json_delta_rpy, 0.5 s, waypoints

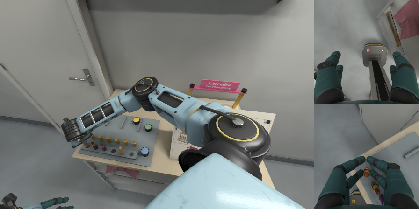R 621 -71 90, 53 0 -85, -1 -100 0, 2, tips 19 -10 130, 19 8 129, -19 14 131, -19 -13 131. L 383 151 119, 0 0 -100, 0 -100 0, 112, tips 19 66 131, 19 -66 131, -19 -66 131, -19 66 131. Base. Head -50 45. Camera 107 -62 665, 45 -55 -70, -77 -64 0

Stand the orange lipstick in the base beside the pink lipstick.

{"right": {"position": {"x": -27.0, "y": -48.8, "z": 77.1}, "rotation": {"roll": 1.7, "pitch": 0.1, "yaw": -4.8}, "thumb": {"thumb_x": 0.0, "thumb_y": -0.6, "thumb_z": 0.1}, "index": {"index_x": 0.0, "index_y": 0.7, "index_z": -0.3}, "middle": {"middle_x": 0.0, "middle_y": -5.6, "middle_z": -1.9}, "ring": {"ring_x": 0.0, "ring_y": 5.1, "ring_z": -2.0}}, "left": {"position": {"x": -0.1, "y": 0.0, "z": 0.0}, "rotation": {"roll": 0.0, "pitch": -0.1, "yaw": 0.0}}, "base": {"forward": 0.0, "left": 0.1, "turn_left": 0.0}}
